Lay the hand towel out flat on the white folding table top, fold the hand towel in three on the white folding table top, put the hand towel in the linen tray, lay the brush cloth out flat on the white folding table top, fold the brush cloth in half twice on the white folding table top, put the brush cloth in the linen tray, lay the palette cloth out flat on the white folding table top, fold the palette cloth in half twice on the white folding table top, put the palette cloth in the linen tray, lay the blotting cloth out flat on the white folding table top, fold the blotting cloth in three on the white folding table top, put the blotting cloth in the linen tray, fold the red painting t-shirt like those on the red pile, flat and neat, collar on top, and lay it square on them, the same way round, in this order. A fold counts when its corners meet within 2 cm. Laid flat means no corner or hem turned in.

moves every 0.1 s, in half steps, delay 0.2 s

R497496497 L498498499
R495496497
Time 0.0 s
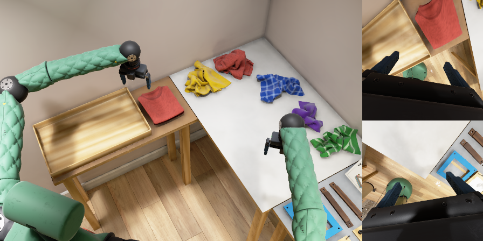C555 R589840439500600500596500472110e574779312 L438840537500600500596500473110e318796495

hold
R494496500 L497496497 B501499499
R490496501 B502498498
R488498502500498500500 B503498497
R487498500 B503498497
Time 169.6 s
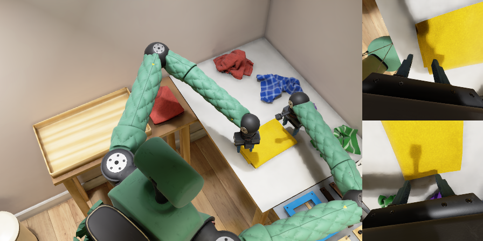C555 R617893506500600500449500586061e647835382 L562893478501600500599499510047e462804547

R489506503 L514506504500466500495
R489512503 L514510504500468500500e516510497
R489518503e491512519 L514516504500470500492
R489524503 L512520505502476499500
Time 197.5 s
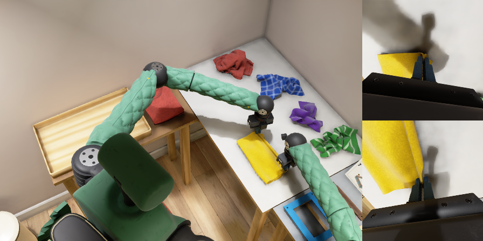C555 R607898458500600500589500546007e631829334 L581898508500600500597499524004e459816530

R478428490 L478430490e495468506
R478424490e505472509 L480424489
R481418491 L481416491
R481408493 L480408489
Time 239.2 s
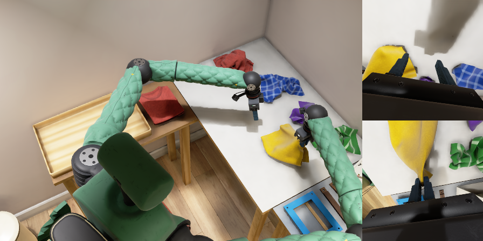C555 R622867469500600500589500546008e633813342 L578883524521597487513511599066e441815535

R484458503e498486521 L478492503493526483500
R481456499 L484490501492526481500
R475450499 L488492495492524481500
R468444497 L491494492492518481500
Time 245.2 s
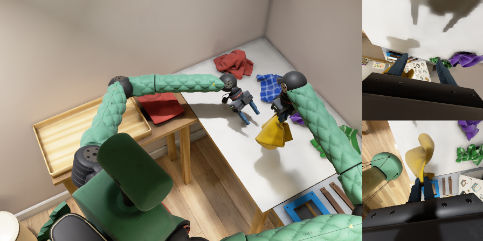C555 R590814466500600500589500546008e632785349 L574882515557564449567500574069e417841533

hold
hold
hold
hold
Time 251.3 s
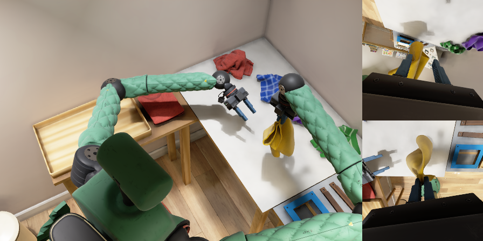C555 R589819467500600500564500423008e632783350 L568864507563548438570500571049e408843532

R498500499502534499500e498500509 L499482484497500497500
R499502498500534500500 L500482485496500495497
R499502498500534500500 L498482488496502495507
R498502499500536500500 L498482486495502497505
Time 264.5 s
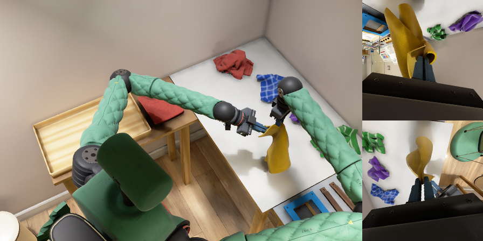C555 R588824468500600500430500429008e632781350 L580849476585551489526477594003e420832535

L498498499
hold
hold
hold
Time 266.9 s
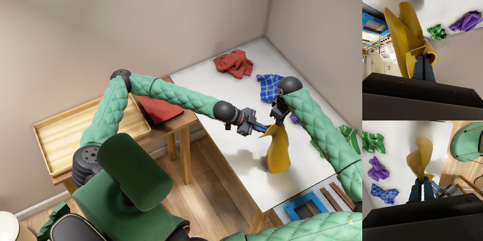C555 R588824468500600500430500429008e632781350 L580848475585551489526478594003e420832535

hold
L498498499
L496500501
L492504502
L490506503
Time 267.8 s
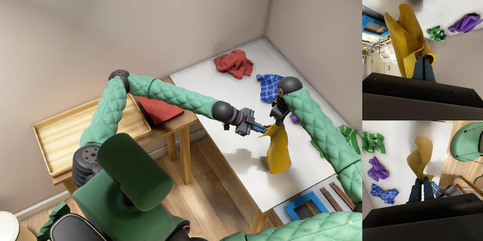C555 R588824468500600500430500429008e632781350 L579850476585551489526477594003e418833535

L490508503
L492506502
L492504502
L492506502
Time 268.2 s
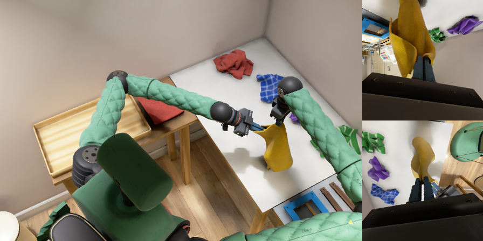C555 R588824468500600500430500429008e632781350 L577852477585551489526478594003e416834535

L492506502
L493506504
L493506504
L490506503
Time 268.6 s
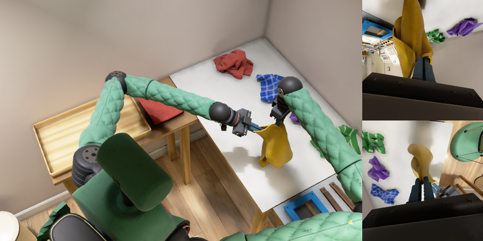C555 R588824468500600500430500429008e632781350 L576854478585551489526478594003e414834535

L492504500
L494502500
hold
L499498498
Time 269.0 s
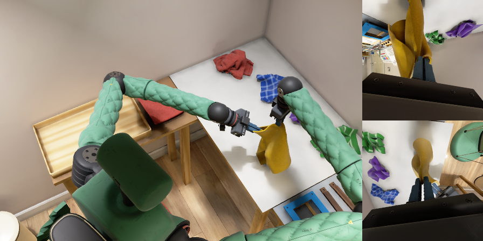C555 R588824468500600500430500429008e632781350 L575855479585551489526478594003e412835534

hold
hold
hold
hold
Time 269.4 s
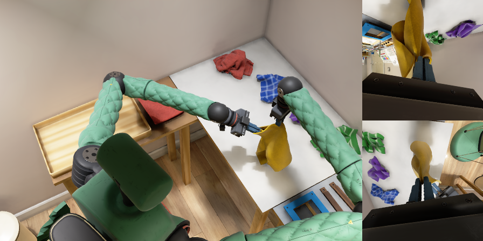C555 R588824468500600500430500429008e632781350 L575856479585551489526478594003e412835534

hold
hold
hold
hold
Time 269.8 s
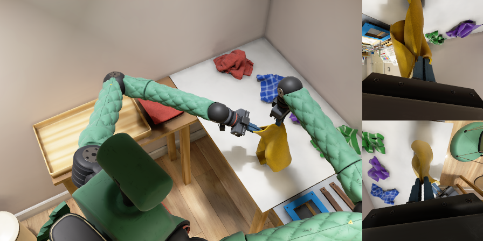C555 R588824468500600500430500429008e632781350 L575856479585551489526478594003e412835534

hold
hold
hold
hold
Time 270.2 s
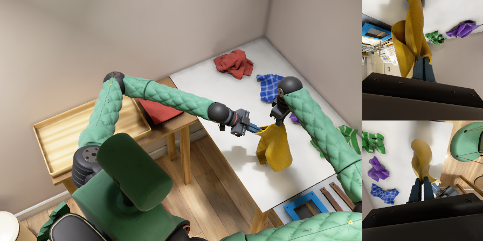C555 R588824468500600500430500429008e632781350 L575856479585551489526478594003e412835534

hold
hold
hold
hold
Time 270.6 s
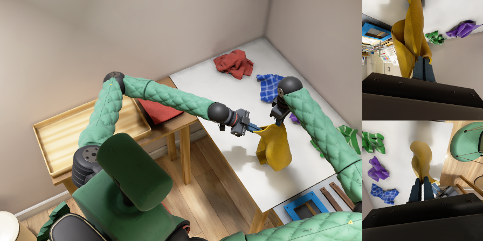C555 R588824468500600500430500429008e632781350 L575856479585551489526478594003e412835534

hold
hold
hold
hold
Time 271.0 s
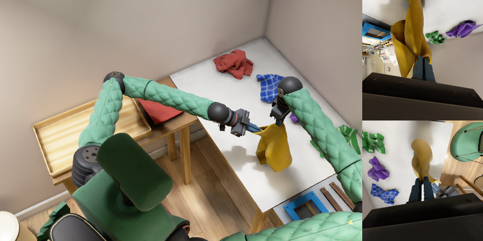C555 R588824468500600500430500429008e632781350 L575856479585551489526478594003e412835534

hold
hold
hold
hold
hold
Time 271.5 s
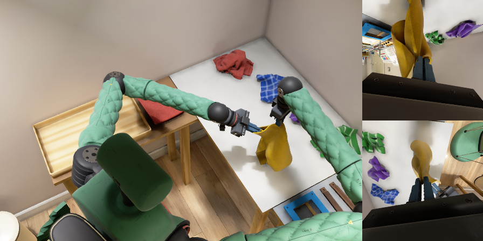C555 R588824468500600500430500429008e632781350 L575856479585551489526478594003e412835534

hold
hold
hold
hold
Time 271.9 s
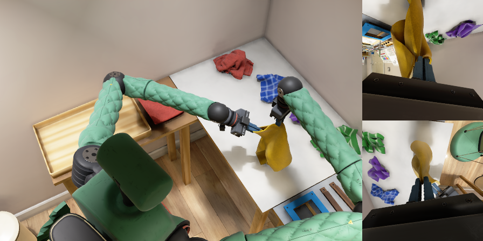C555 R588824468500600500430500429008e632781350 L575856479585551489526478594003e412835534

hold
hold
L492510507
L484524515e484500501
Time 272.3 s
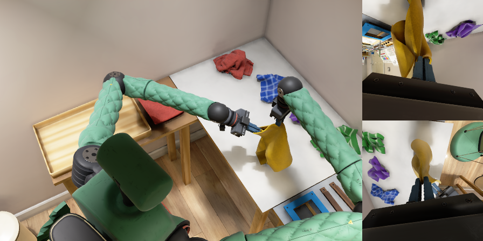C555 R588824468500600500430500429008e632781350 L575856479585551489526478594003e412835534

L480530523
L480526523501498502520
L484520517
R499496496500500500495 L488510510500502500531
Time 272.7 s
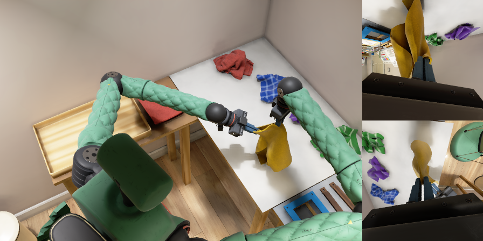C555 R588825468500600500430500429007e632782350 L572860482586550488526477594003e408835534

L481494508499510498500
L469482509498520499506
L507500494500496500500
hold
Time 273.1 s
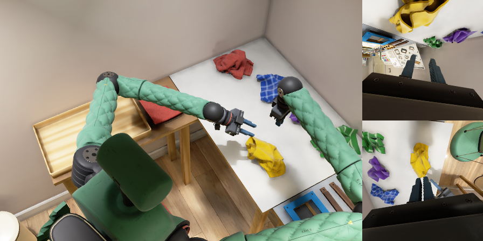C555 R588824468500600500430500429003e632781350 L569863485585551486528477593034e403834535

hold
hold
hold
R502504491500486500507 L495498504504504505506
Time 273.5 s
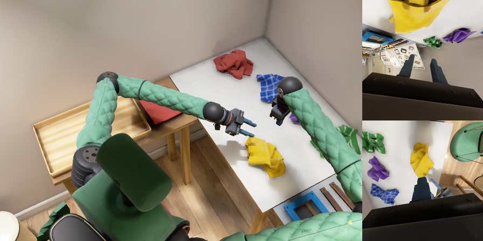C555 R588824468500600500430500429000e632781350 L570863485585551488527478594040e404835534

R507514483500472500508 L491502513508508512507
R513520479500466500500 L491502519508508514500
R513520479500466500504 L493504519507508515500
R511520482500466500500 L491502517507510515500
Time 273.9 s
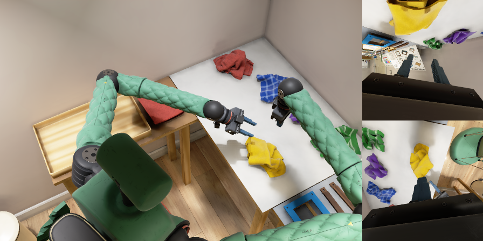C555 R589826466500600500437500422006e632783348 L569863487583554487530476592047e405831536

R509520483500464500503 L491502517507510515500
R509520483500464500500 L489504520508510514500
R509518481500466500504e503514489 L489502518508510514505e517466507
R511520480500466500500 L489502518508510514500
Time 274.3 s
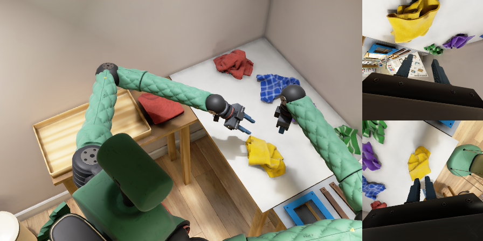C555 R592831463500600500459500409013e633786344 L568865491576563484539475589047e406823538

R511518480502466499503 L491502519507508515500
R511520482502466499500 L491504517507508515500
R511518482500466500503 L491502517508510514500
R511520482500466500500 L489504518508510514500
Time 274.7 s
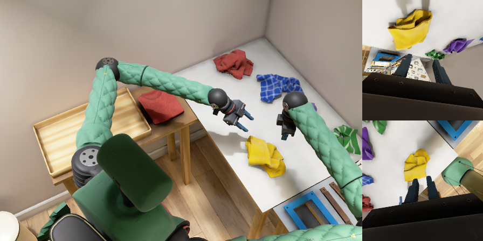C555 R594836459500600500484500401020e634789340 L566866496568572483547475584052e407816539

R511520482500466500504 L489504518508510514500
R509518483500466500500e502512491 L488504516507508515500
R509516483500466500503 L491502517507508515500
R509518483500466500500 L491502519508510514500
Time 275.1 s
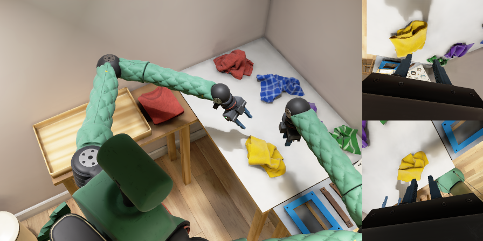C555 R597841456500600500509500400027e635792335 L564867500559579483556475579052e409812539

R507520483500466500503 L491502517508510514505
R507520483500466500500 L491504517508508514500e527484500
R509518481500466500504 L491504517508508514500
R509518481500466500500 L491502517508510514497
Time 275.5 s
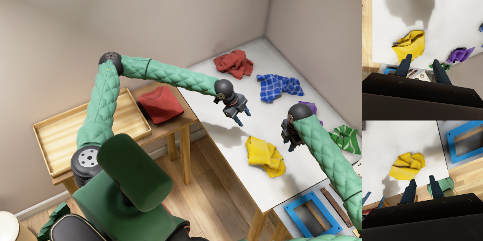C555 R600845452500600500534500406033e635794331 L562868504549586484563477574052e412809540

R509520481500464500503 L489504518507510515500
R509518483500464500500 L489502518507510515500
R509518483500466500503 L489504520508508514500
R509520483500466500500 L489502518509508516500
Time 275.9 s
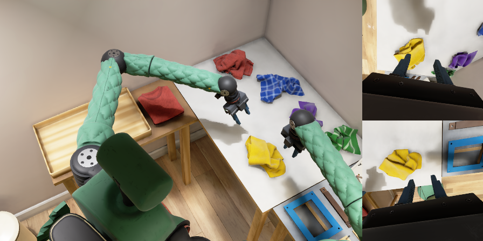C555 R602850449499600500557500418040e635796327 L560869508539591486571480568056e415805540

R507518483500466500504 L489502518508510514503
R509518483500466500500 L491502519508510514500
R509520483500466500503e500508494 L489504520508508514500
R509520483502466499500 L489504520507508515500e532492497
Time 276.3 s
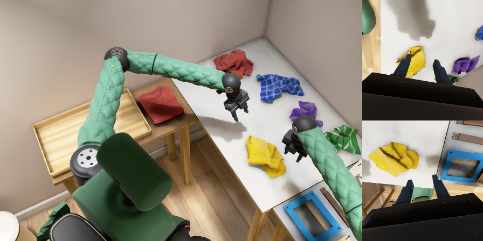C555 R604854446499600500576501435047e635799323 L559871512528595489577485562054e419802540

R510518484502466499503e500510494 L489504520507510515500
R510516484500466500500 L489500518508510514500e534488496
R511524482498466499504e501522496 L487508519508510514500
R512514484499464498500 L490496522508510514505e532486497
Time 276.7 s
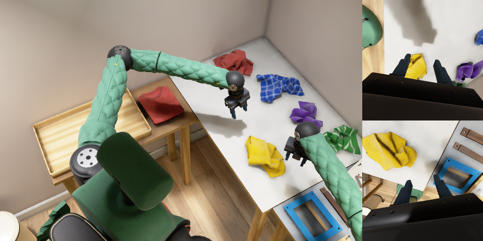C555 R607858442499600501590501456053e635798319 L557871517517598492582490556057e423800539

R507522481500466500503 L487508519507508515503
R510512484502466499500 L492494521508508514500
R507518483500468500500 L488506516508508512500
R505510490500480500500 L493500511504506507500
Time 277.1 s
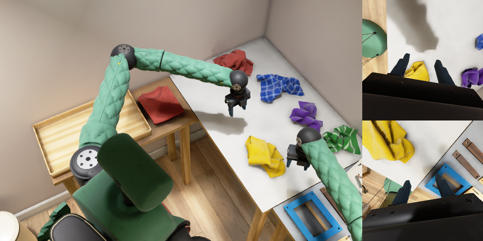C555 R610863439499600500598500480060e635800315 L555873521507600497587496550062e427797539

hold
hold
hold
hold
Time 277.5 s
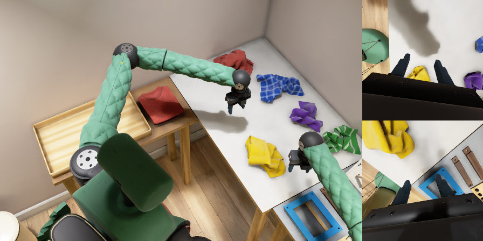C555 R611867437499600500600501495060e635802312 L554874523500600500589500546060e430796539

hold
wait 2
R496496501 L496498501
hold
R496496501
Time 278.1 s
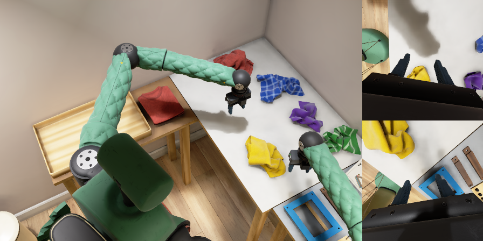C555 R611866437499600500600501495060e635802312 L554874523500600500589500546060e430796539

hold
hold
R484528517500486500504
R471560534500472500503
R461576543500466500500 L498500501
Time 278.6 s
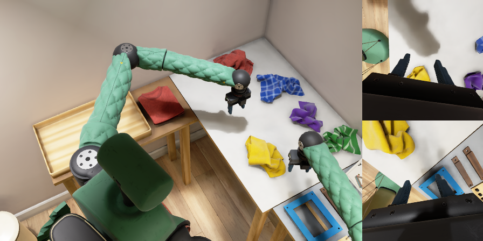C555 R611866437499600500600501495060e635802313 L554874523501600500589500546060e430796539

R463572543500468500500
R467568537499470498500e498532561
R471560530502472499500
R475556526502482499500
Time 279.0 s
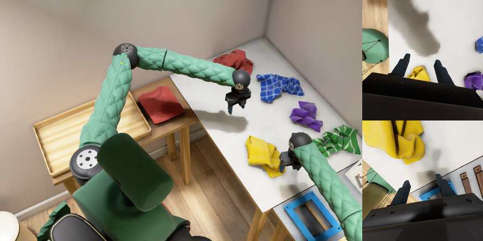C555 R605881445499600499599501517063e635809323 L554874524500600500589500546060e430796539

R482550518
R487546512500500500504
R490542507500500500500
R493532506
